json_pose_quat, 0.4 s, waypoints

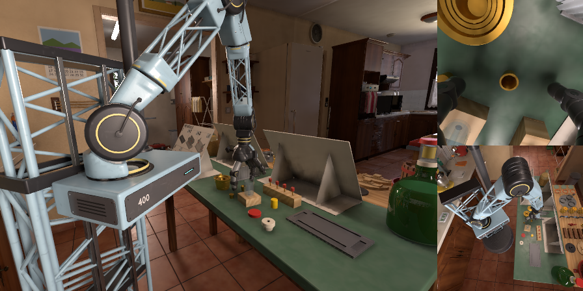R 261 494 848, 0 0 -100, 36 93 0, 108, tips 0 -71 176, 30 125 157, 0 61 178, -30 125 156. Base. Camera 492 -394 1210, -36 91 -21, 93 36 -3
{"arm": {"position": [0.261, 0.494, 0.848], "rotation": [0.000, -0.183, -0.983, 0.001], "gripper": 0.108, "thumb": [0.000, -0.071, 0.176], "index": [0.030, 0.125, 0.157], "middle": [0.000, 0.061, 0.178], "ring": [-0.030, 0.125, 0.156]}, "base": [0.000, 0.000, 0.000]}

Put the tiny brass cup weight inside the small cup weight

{"arm": {"position": [0.261, 0.494, 0.841], "rotation": [0.000, -0.182, -0.983, 0.000], "gripper": 0.079, "thumb": [0.000, -0.058, 0.176], "index": [0.030, 0.124, 0.157], "middle": [0.000, 0.042, 0.171], "ring": [-0.030, 0.125, 0.157]}}
